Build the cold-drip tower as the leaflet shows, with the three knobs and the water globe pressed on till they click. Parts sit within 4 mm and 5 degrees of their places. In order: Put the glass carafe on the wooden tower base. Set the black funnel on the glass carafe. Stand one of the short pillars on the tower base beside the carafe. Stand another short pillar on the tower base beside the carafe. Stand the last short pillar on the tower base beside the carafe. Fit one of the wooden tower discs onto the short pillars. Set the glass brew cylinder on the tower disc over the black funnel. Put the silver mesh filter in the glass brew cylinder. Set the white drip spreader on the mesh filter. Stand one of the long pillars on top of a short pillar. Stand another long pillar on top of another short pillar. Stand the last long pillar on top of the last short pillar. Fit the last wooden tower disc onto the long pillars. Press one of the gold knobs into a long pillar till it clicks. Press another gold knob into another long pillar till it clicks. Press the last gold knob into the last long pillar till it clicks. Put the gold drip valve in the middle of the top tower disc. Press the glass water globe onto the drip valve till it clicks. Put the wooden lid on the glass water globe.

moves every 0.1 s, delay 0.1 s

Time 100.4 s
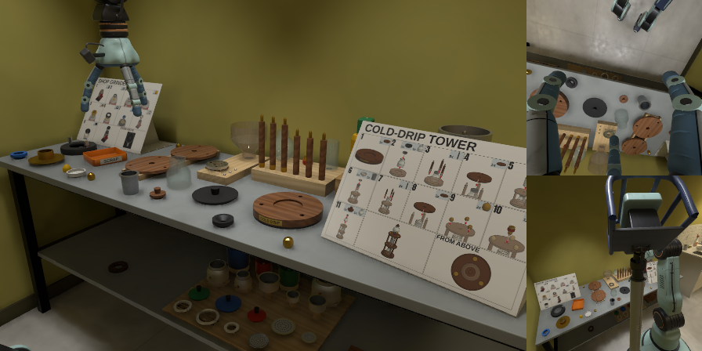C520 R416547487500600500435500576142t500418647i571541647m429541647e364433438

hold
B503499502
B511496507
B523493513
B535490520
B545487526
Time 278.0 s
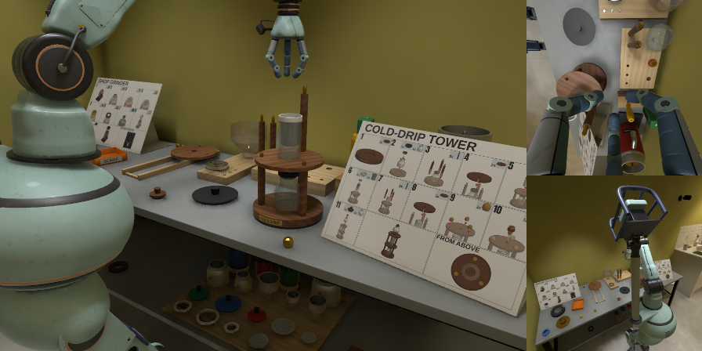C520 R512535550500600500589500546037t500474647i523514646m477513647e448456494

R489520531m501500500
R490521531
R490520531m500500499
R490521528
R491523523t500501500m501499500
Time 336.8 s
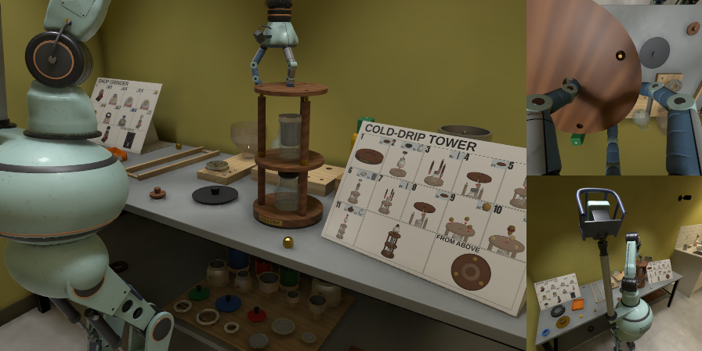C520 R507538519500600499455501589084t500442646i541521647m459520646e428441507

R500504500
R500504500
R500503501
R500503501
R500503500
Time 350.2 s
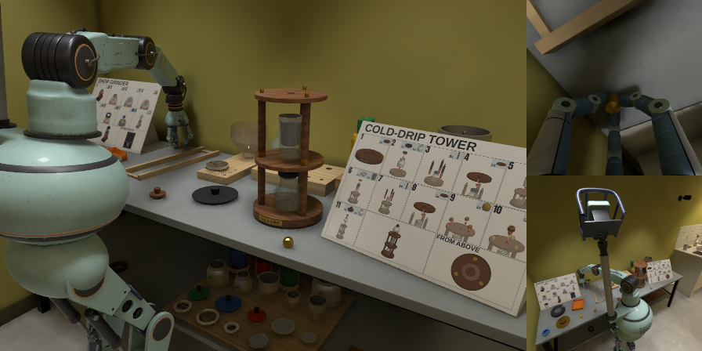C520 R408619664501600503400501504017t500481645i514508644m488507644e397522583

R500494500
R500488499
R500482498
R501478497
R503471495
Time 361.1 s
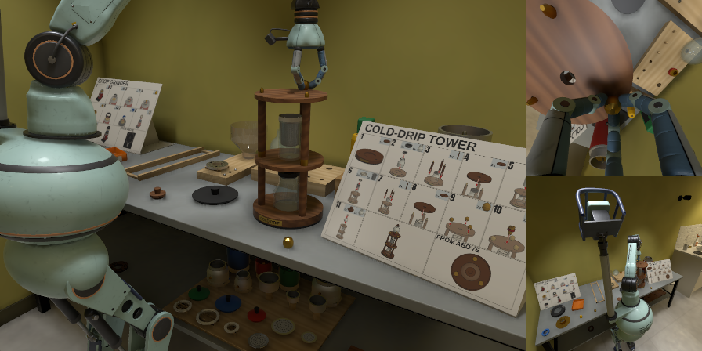C520 R525539521502600497554501584017t500481644i514507643m487507643e442451509

R500501500
R500500500
hold
R500500500
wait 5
R500499500
Rm515486489
R501498500
hold
R500498500
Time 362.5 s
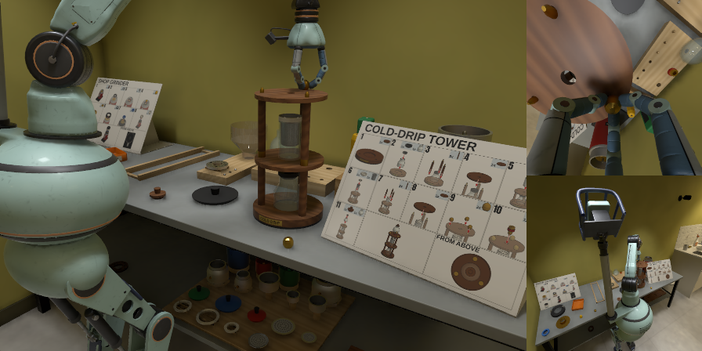C520 R525538521502600498554501584017t500481644i514507644m487507644e442450509

hold
hold
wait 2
R500501500
R499502500
hold
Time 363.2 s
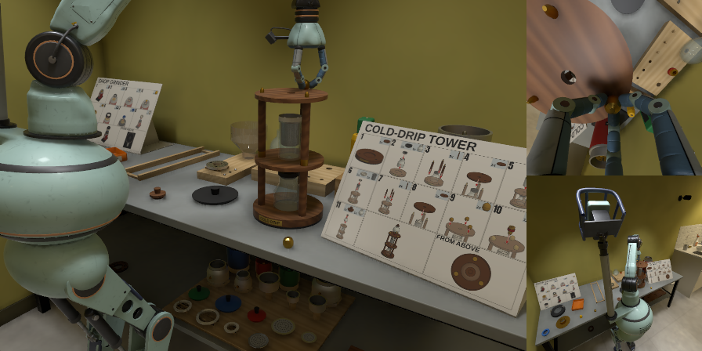C520 R525538521502600498554501584017t500481644i514507644m487507644e441450509

Rt500516492i488490492m512490492
Rt500506498i496496498m504496498
Rt500499500i501500500m499500500
Rt500497500i503501500m497501500
R500501500t500496500i504502500m496502500
Rt500492500i509506501m490506501
Rt500492501i509506502m490506502
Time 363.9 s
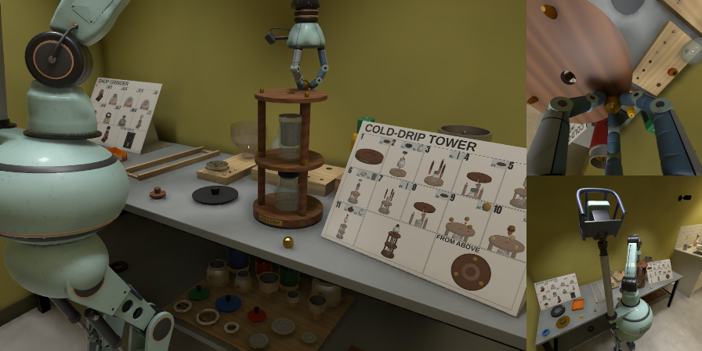C520 R525538521502600497554501584024t500477645i516509644m484508644e441450509

Rt500496502
Ri505503502
Rt500500501i505503502m498502501
hold
Ri504503502
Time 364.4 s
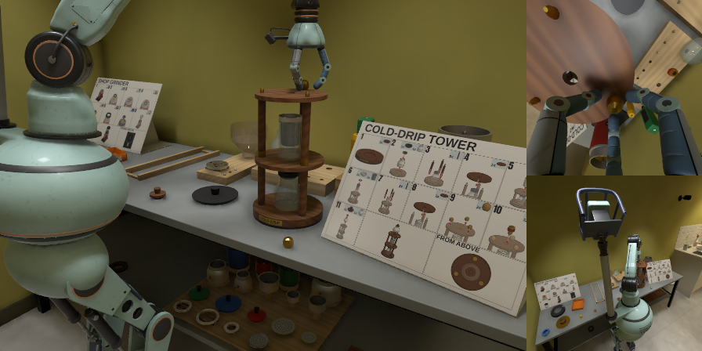C520 R525538521502600497554501584041t500471646i524514646m475514646e441450509

Rt500499500i504503502
hold
hold
Ri503502501
hold
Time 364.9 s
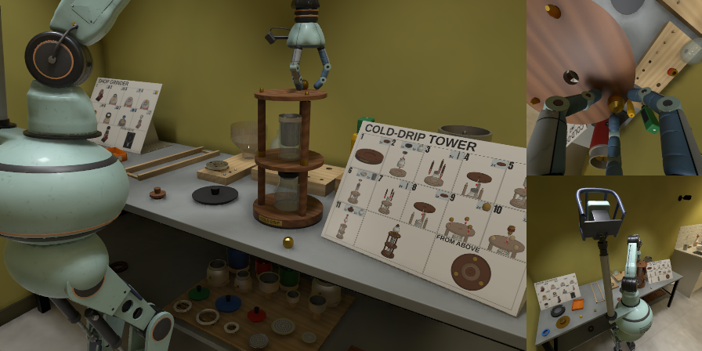C520 R525538521502600498554501584044t500470646i527515647m474515646e441450508

R500499500
R500493500
R500485499
R500478497i498499499
R498477489
R495479477
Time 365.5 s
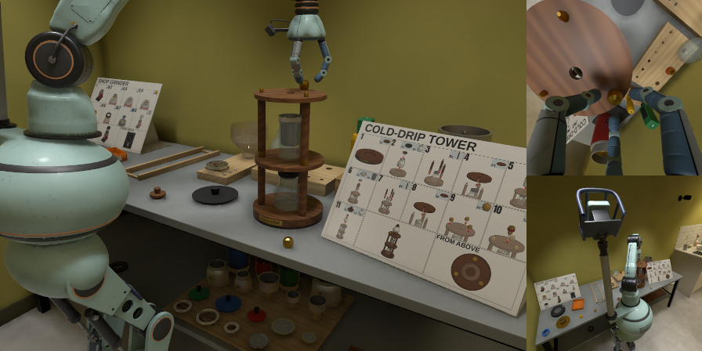C520 R525532520502600498554501584046t500470646i528516647m474515646e440449508

R492484466500499500500
R492493458500498500500
R492498454500497501500
R491501453500496501500
R491501454500496501500
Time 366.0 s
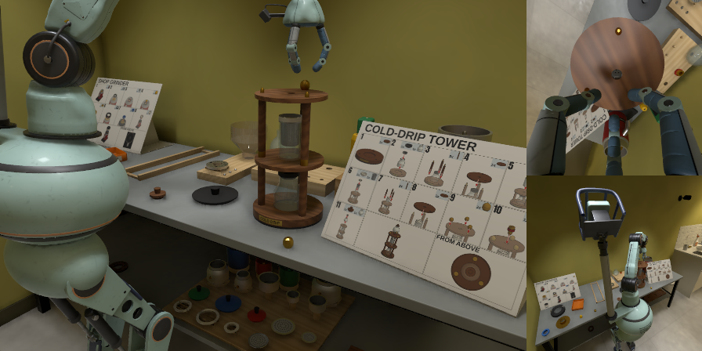C520 R521525501502600498551501586045t500470646i527516646m474515646e435444501

R491501454500496501500
R491501454500495500500
R491500454500495500500
R491501454500495501500
R491504454500495501500
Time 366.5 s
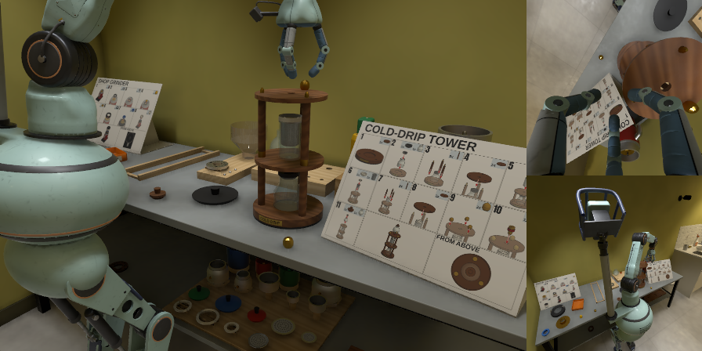C520 R516526476501600500544500590045t500470646i527516646m474515646e432442492

R492513460500496500500
R494526469500496500500
R496537481500496501500
R499544493499496501500
R500547501
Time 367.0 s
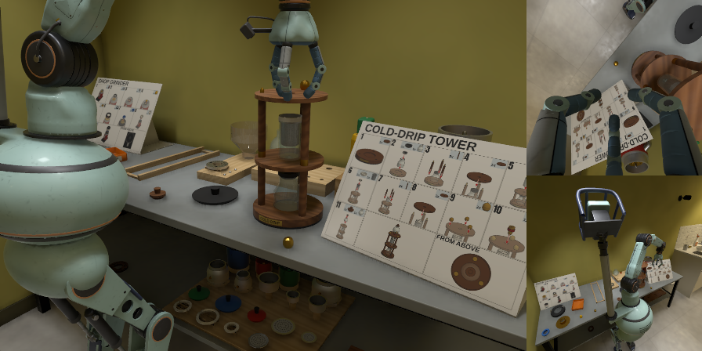C520 R512536457500600501536499593045t500470646i527515646m474515646e436444484

R500548504500499500500
R500547504
R501547502
R500549501
R501546500
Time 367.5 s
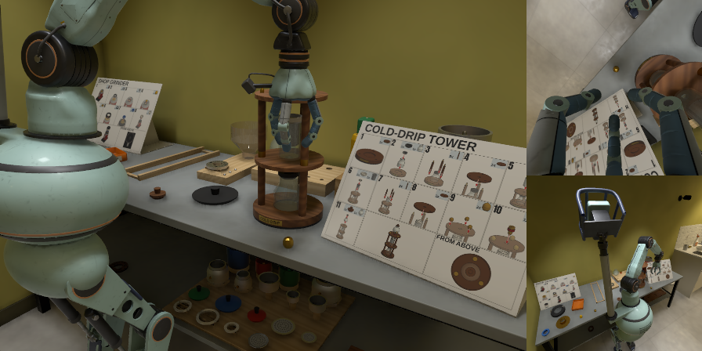C520 R513565458499600501534500594045t500470646i527515646m474515646e447453482

R500545500
R500542501
R500539502
R500535503
R500532504
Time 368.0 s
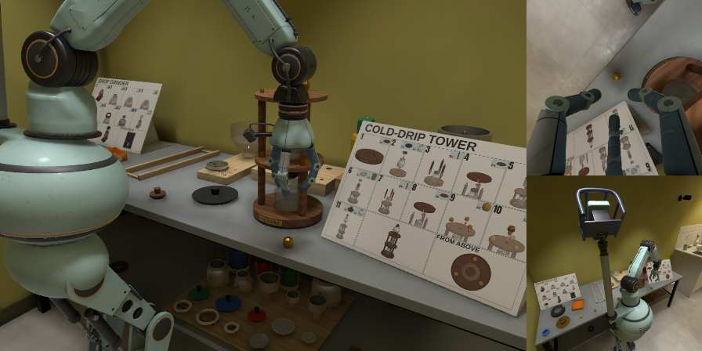C520 R513586458499600501534500594045t500470646i527515646m474515646e455462480

R501529504
R501525503
R500522502
R499518501
R499515501
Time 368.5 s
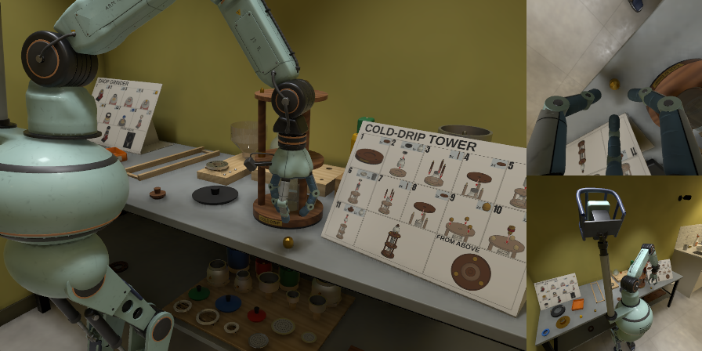C520 R513602460499600501534500594045t500470646i527515646m474515646e462471479

R499513501
R499511500
R500508500
R500506500
R500506500
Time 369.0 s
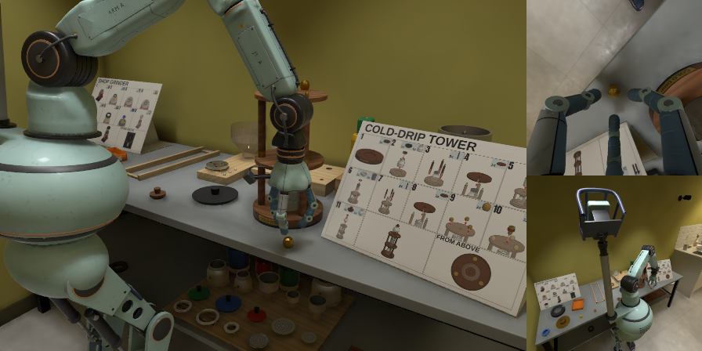C520 R513609460500600501534500594045t500470646i527515646m474515646e465476479

R500506500
R500504501
hold
hold
hold
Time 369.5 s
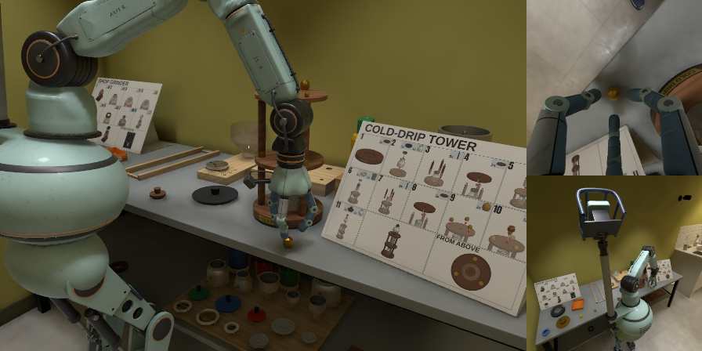C520 R513611461500600501534500594045t500470646i527515646m474515646e465477479

R500501499
R500503499
R500505500t500502499i497498499m503498499
R500506500t500507498i491495497m508495497
R501506500t500503499i497498499m503498499
R501506500t500507498i492495497m508495497
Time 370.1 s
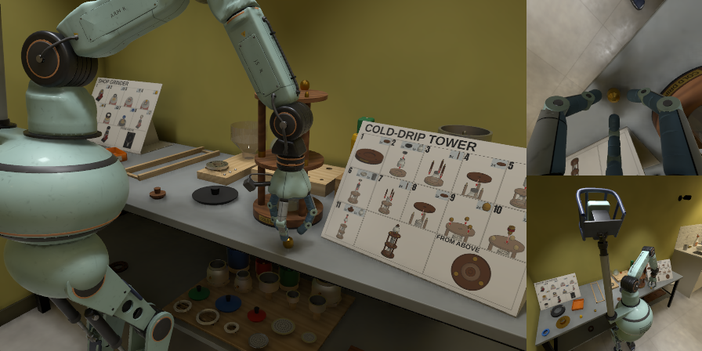C520 R512613460500600501534500594038t500472646i524514645m477513645e466479479

R500505500t500497502i503502502m497502502
R500506499t500497502
R500506499
R500506500i502501501
R500505501
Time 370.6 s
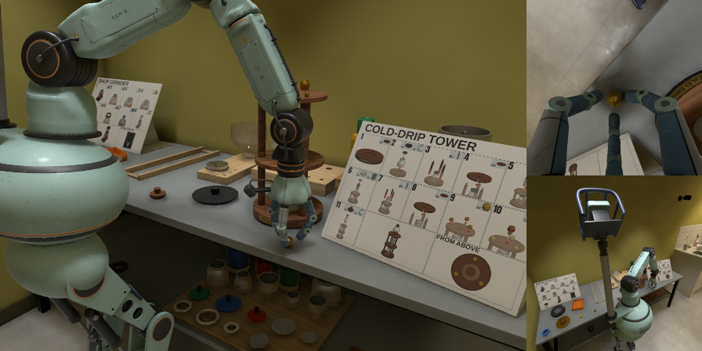C520 R513616460500600501534500594038t500473647i523514646m477513646e467481478

R500505501
R500505500t500501500i499500500
R500505500
R500504500
hold
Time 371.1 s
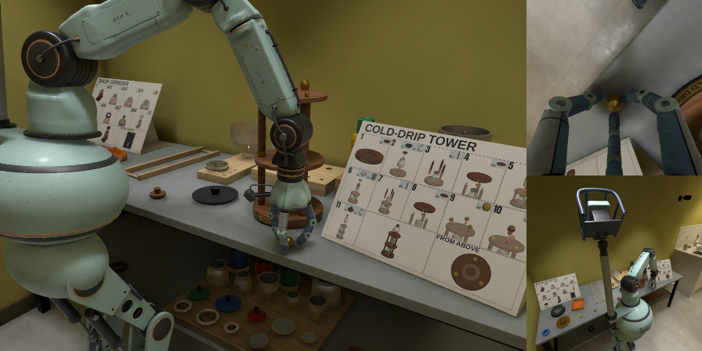C520 R513619460500600501534500594038t500473647i523514647m476514647e468484478

hold
Rt500501500i499499500m501500500
Rt500503499i496497499m504498499
R501499500t500508497i490494496m510494496
Rt500510500i492495500m508495500
Rt500504500i498499500m503498500
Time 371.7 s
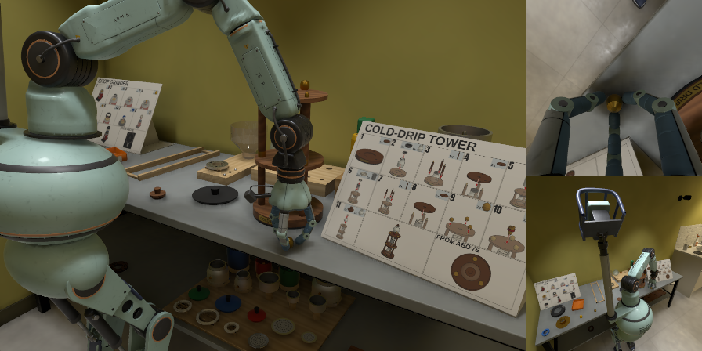C520 R513619460500600501534500594023t500480645i516510645m483510645e468484478

Rt500505498i492495496m507496497
Rt500511493i484490489m515491490
Rt500512493i483490489m516491490
Rt500515493i482489489m517491490
Ri482489490m517491491
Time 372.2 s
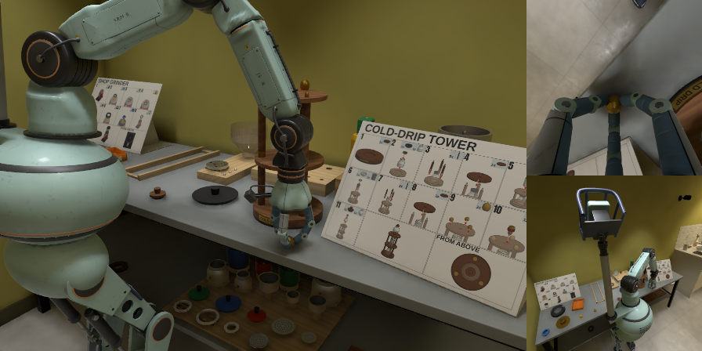C520 R513619460500600501534500594018t500482644i514509644m486508644e468484478

hold
Rt500515493i481488489m517490490
Ri480488488m518489489
Rt500516492i480487487
Rm519489489
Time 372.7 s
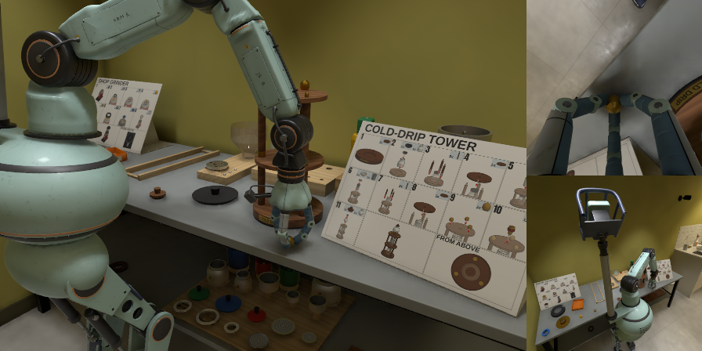C520 R513619460500600501534500594018t500482645i514509644m486508644e468484478

Rt500517491i479487487m519489488
Rt500518491i479487486m520489488
R500499500t500518490i478486485m520488487
R500495499t500519490m521488487
R500489498i477486484m521488486
R500483498i477485484m522487486
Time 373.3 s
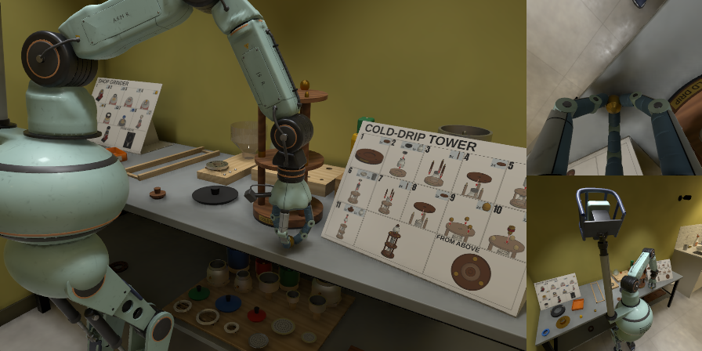C520 R513618460500600501534500594018t500482645i514508644m486508644e468483478

R499477498t500520489
R499471498
R499466497
R499463496
R500460496
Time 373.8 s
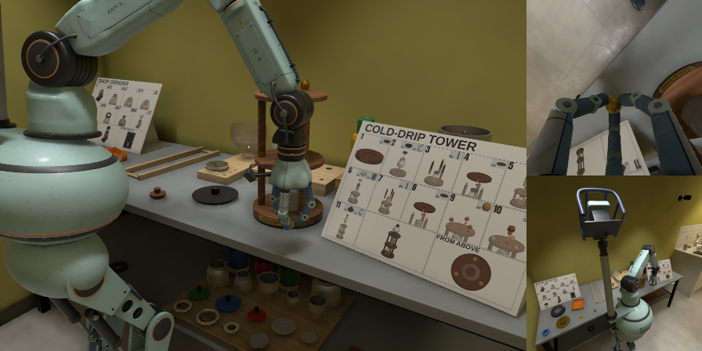C520 R513604459500600500534500594017t500482645i514508644m487508644e463473478

R500458497
R499458498
R500458498
R500459499
R501460500
